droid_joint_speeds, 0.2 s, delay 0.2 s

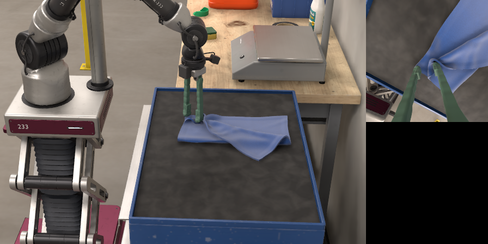R joints -51 33 33 108 -26 46 -40, 168 473 989, 0 0 -100, 68 73 0, 34. Torso joints 228. Camera 1754 523 1889, -86 -4 -51, -5 100 0

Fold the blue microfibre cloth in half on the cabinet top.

[0.09, -0.07, 0.06, -0.32, 0.17, 0.32, -0.04, 0.64, 0.000]
